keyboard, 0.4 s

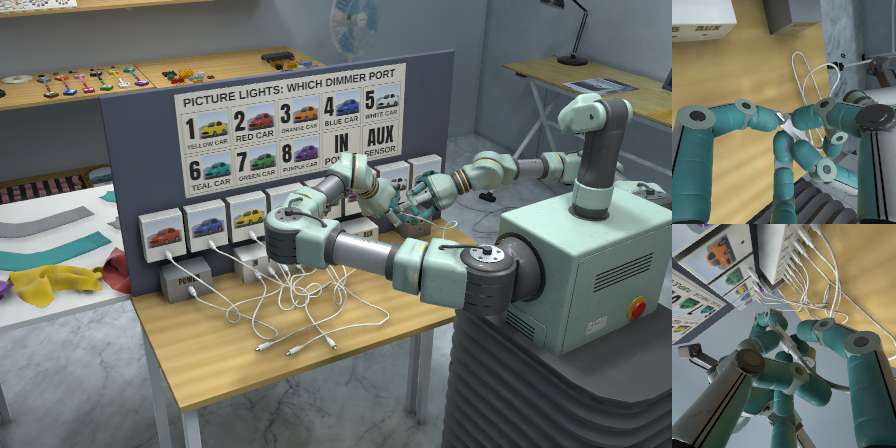R 157 748 1485, -91 41 -10, 29 44 -85, 31, tips 0 29 103, 18 11 146, -18 10 146. L 141 758 1486, 44 71 55, 45 -70 55, 13, tips 0 16 132, 11 -7 132, -12 -8 131. Base. Camera 924, 0 47 88, 100 0 0

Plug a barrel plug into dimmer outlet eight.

R> x7 index -5 -3 1 middle 6 -2 1 L> x13
